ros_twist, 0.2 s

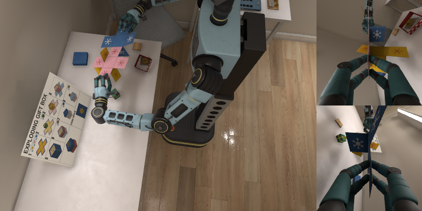R 508 -185 1027, 48 87 -14, 36 -4 93, 0, tips 19 -4 130, 19 6 131, -19 5 131, -19 -5 130. L 548 128 1029, 14 -98 -13, -35 7 -93, 0, tips 19 3 129, 19 -7 131, -19 -5 130, -19 5 130. Base. Camera 220 677 2118, 3 -37 -93, -99 -13 2

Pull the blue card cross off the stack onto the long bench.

right_twist: {linear: {x: 0.000, y: -0.006, z: 0.000}, angular: {x: 0.00, y: 0.00, z: 0.00}}
right_gripper: {position: 0.000}
right_thumb: {thumb_x: 0.000, thumb_y: 0.000, thumb_z: 0.000}
right_index: {index_x: 0.000, index_y: 0.000, index_z: 0.000}
right_middle: {middle_x: 0.000, middle_y: 0.000, middle_z: 0.000}
right_ring: {ring_x: 0.000, ring_y: 0.000, ring_z: 0.000}
left_twist: {linear: {x: 0.000, y: 0.000, z: 0.000}, angular: {x: 0.00, y: 0.00, z: 0.00}}
left_gripper: {position: 0.000}
left_thumb: {thumb_x: 0.000, thumb_y: 0.000, thumb_z: 0.000}
left_index: {index_x: 0.000, index_y: 0.000, index_z: 0.000}
left_middle: {middle_x: 0.000, middle_y: 0.000, middle_z: 0.000}
left_ring: {ring_x: 0.000, ring_y: 0.000, ring_z: 0.000}
cmd_vel: {linear: {x: 0.000, y: 0.000}, angular: {z: 0.00}}
